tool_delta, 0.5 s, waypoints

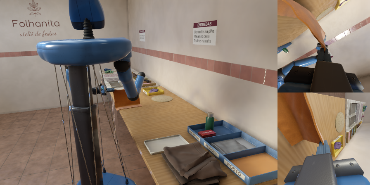R -31 523 2020, -19 69 69, -18 -72 67, 3. L -282 525 1954, 96 5 27, -16 -68 72, 3. Base. Camera 720, -1 28 96, 100 4 0

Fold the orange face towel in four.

R500498547500499499498 L546500503500500500497 B500500500
